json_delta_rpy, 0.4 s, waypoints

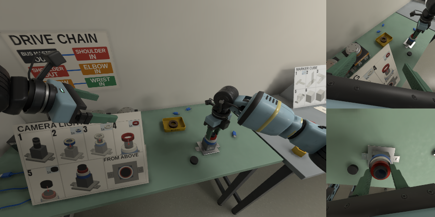R 535 -251 104, -1 0 -100, 47 -88 -1, 44. L 456 167 336, 59 -51 -63, -73 -67 -14, 110. Base. Camera 162 -3 547, 80 -3 -60, -4 -100 0

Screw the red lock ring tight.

{"right": {"position": {"x": 1.1, "y": 0.8, "z": -0.9}, "rotation": {"roll": -0.4, "pitch": -0.3, "yaw": -49.9}, "grip": 0.29}, "left": {"position": {"x": 0.5, "y": 0.3, "z": -0.3}, "rotation": {"roll": 0.0, "pitch": 0.1, "yaw": 0.1}}, "base": {"forward": -0.4, "left": 0.1, "turn_left": 0.0}}
